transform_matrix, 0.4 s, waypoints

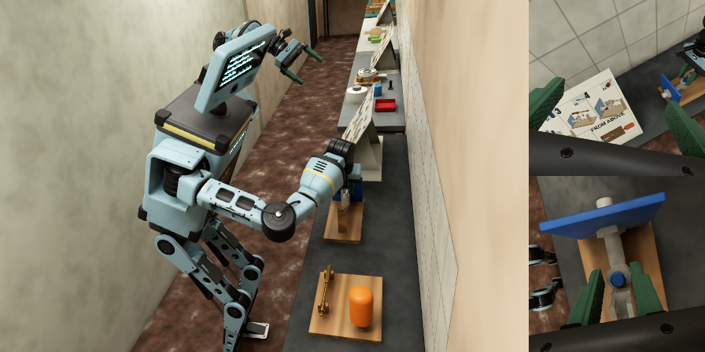R 526 10 101, 0 35 -94, 100 1 0, 30. L 387 255 459, 80 -21 -56, -49 -76 -43, 110. Base. Camera 663 -1197 887, -29 82 -50, 96 26 -13
right matrix: -0.010 1.000 -0.004 0.526 0.939 0.011 0.345 0.010 0.345 -0.001 -0.939 0.101; gripper: 0.030
left matrix: 0.336 -0.492 0.803 0.387 -0.617 -0.759 -0.207 0.255 0.711 -0.426 -0.559 0.459; gripper: 0.110
base: 0.000 0.000 0.000

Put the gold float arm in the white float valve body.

right matrix: -0.013 1.000 0.005 0.525 0.939 0.011 0.344 -0.026 0.344 0.010 -0.939 0.151; gripper: 0.034
left matrix: 0.336 -0.491 0.803 0.386 -0.617 -0.759 -0.206 0.255 0.711 -0.426 -0.559 0.459
